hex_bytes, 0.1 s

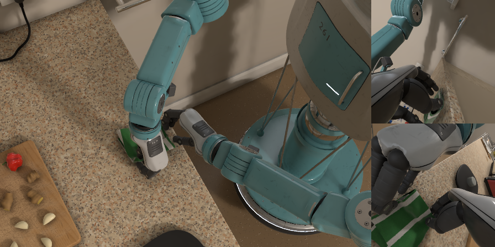R -47 1169 484, -36 91 21, 46 37 -80, 1, tips 16 40 123, 21 56 124, 4 56 125. L 24 1162 549, -51 84 20, 44 45 -78, 19, tips 15 -30 124, 21 -64 126, 4 -64 125. Camera 2094, 4 90 44, 100 -4 0

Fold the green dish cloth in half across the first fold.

800801800800800800FFF8008008008008008008008008008337FD79D7B87FF808CB6800800800800800800800800800
